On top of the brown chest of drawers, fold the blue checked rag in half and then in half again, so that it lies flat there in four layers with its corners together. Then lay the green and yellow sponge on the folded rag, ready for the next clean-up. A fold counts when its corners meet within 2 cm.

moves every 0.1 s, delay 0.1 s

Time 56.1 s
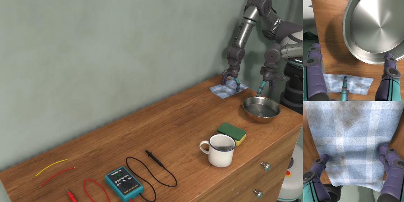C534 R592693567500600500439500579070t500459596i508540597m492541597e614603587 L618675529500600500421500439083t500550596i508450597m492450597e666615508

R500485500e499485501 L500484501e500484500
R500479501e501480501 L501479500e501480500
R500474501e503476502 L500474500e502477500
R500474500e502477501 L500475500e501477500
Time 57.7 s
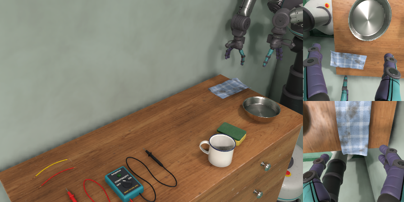C534 R592658567500600500439500579070t500459596i508540597m492541597e615569588 L618640529500600500421500439083t500550596i508450597m492450597e667581508

R500496500 L500496500
hold
hold
hold
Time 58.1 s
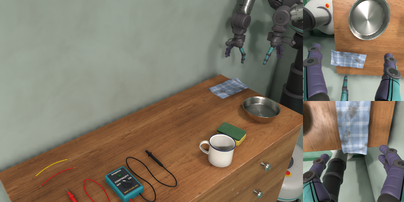C534 R592656567500600500439500579070t500459596i508540597m492541597e614566587 L618638529500600500421500439083t500550596i508450597m492450597e666578508

hold
R508508506501483509500t500502500i500498500m500497500
R517517511502468517500
R520519511502468517500t500507501i500494501m500494501 L501499500
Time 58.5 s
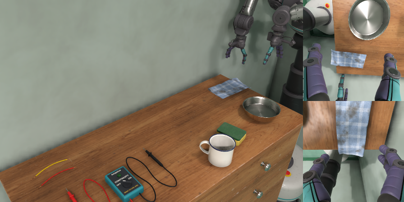C534 R595660570487599500422490562067t500461596i508539597m492539597e619566583 L618638529500600500421500439083t500550596i508450597m492450597e666578508

R518518510502473514500t500502500i500498500m500497500
R516518509502476512500t500503500i500496500m500496500e524517472
R518520509501474513500i500497500m500496500e511521479
R519523512501470516500t500502500i500496500m500495500e495528484
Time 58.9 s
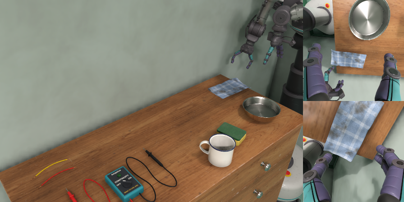C534 R603668573469595494408471527059t500464596i508535597m492534597e628573571 L618638529500600500421500439083t500550596i508450597m492450597e666578508

R518526515503467518500t500502500i500496500e485540485
R518530514503463520500t500503500i500496500e481556485
R516534512503462521500t500503500e483571489
R512537508502464519500t500501500i500499500m500498500e489575496 Le500500500
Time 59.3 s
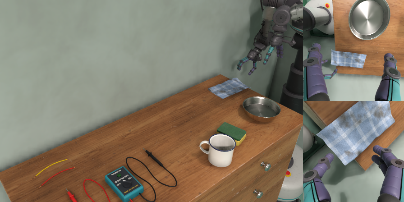C534 R610680579452585479416449483054t500466596i508531597m492531597e622589566 L618638529500600500421500439083t500550596i508450597m492450597e666578508

R508537505501470515500t500505500i500495500m500494500e491564504
R503529503501484509500t500501500i500499500m500500499e489543511
R500519501i500501500m500502500e489522511
R500509500i500502500m500503500
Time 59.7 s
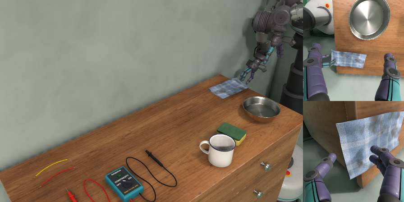C534 R612694580447576464438436456049t500469596i508529597m492529596e616617568 L618638529500600500421500439083t500550596i508450597m492450597e666578508

hold
hold
R494501495499500499500e491496505
R488502490499499499500t500502500i500499500m500498500e486493508
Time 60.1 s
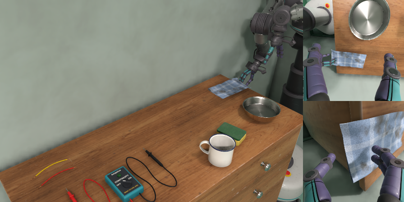C534 R612695580447577463437436456051t500468596i508530597m492530597e616617569 L618638529500600500421500439083t500550596i508450597m492450597e666578508

R487502489t500504500i500498500m500497500e488494508
R490500491t500508500i500494500m500494500e491492505
R494499495t500502500i500498500m500498500e492496506
R498499499t500503500i500496500m500496500e494499505
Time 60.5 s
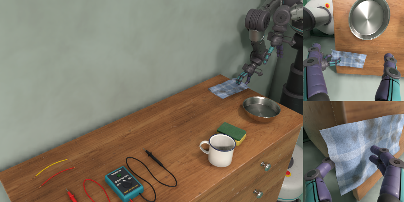C534 R607696576448577463437436456042t500474596i508527597m492526597e610614573 L618638529500600500421500439083t500550596i508450597m492450597e666578508

R500499501t500502500i500498500m500498500e497500503
R502498501t500507499i500495499m500495500
R503498501t500502500i500498500m500498500
R502497502t500504500i500495500m500495500
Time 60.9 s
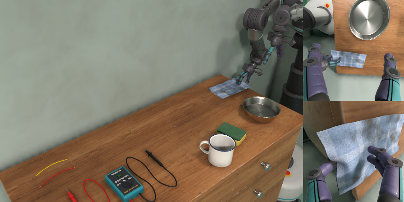C534 R607695576448577462437436456034t500478596i508523597m492523597e609614573 L618638529500600500421500439083t500550596i508450597m492450597e666578508

R502497502t500504500i500495500m500495500
R502498502t500505500i500495500m500495500
R502499501t500505500i500495500m500495500
R502498501t500505500i500495500m500495500
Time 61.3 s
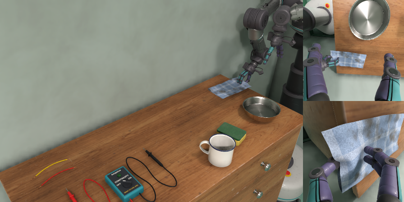C534 R608694577448577462437436456025t500482596i508518597m492518597e609614573 L618638529500600500421500439083t500550596i508450597m492450597e666578508

R502498502t500505500i500495500m500495500
R502498502t500505500i500495500m500495500
R502499501t500505500i500495500m500495500
R502500501t500505500i500495500m500495500
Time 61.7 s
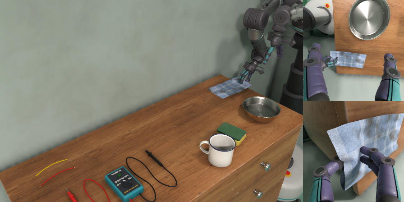C534 R609694577448577463437436456015t500487596i508514597m492513597e609614573 L618638529500600500421500439083t500550596i508450597m492450597e666578508

R502500502t500505500i500495500m500495500
R502500502t500503500m500497500
R502500501t500505498i500496499m500496499
Rt500509496i500493497m500493497
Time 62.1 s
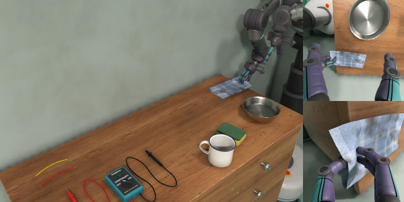C534 R610694578448577462437436456005t500492596i508508597m492508597e610615573 L618638529500600500421500439083t500550596i508450597m492450597e666578508

Rt500511494i500491496m500491496
Rt500508496
hold
hold
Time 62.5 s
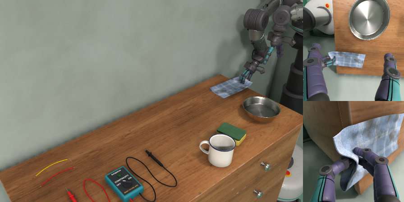C534 R610694578448577462437436456000t500496594i508505595m492505595e610615573 L618638529500600500421500439083t500550596i508450597m492450597e666578508

hold
R499493500
R498485499500501501500e494487503
R496479497e489478506
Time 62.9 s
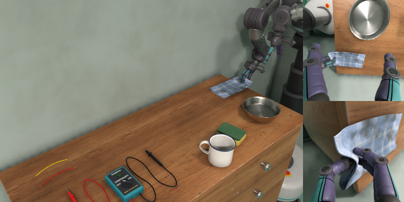C534 R609691578447576463437436456000t500497594i508505595m492505595e609612573 L618638529500600500421500439083t500550596i508450597m492450597e666578508

R493475494501500499500e491469507 Le500500500
R487474491505500494500
R482476488509500487500
R480482486514500480500e500442519
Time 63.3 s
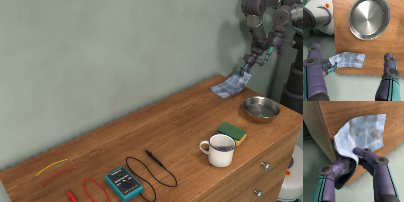C534 R605681575452582467433442453000t500496594i508505595m492505595e606599576 L618638529500600500421500439083t500550596i508450597m492450597e666578508

R479487485518500476500e506453515
R482489486516500477500i500495498e512471504
R491493492509500486500e509487499
hold
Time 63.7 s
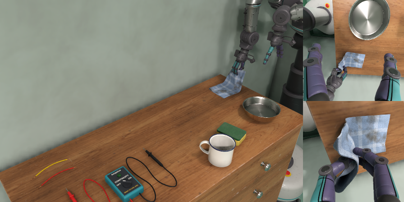C534 R597676569482597487420478444000t500496594i508505595m492505595e609579581 L618638529500600500421500439083t500550596i508450597m492450597e666578508

hold
R501500501
hold
hold
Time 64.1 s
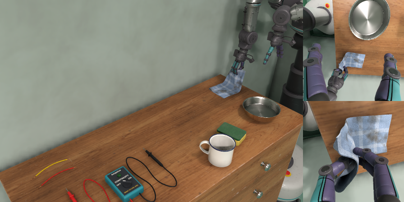C534 R597676569482598488420479444000t500496594i508505595m492505595e609579581 L618638529500600500421500439083t500550596i508450597m492450597e666578508

R501500501
hold
hold
R489501492509500488500
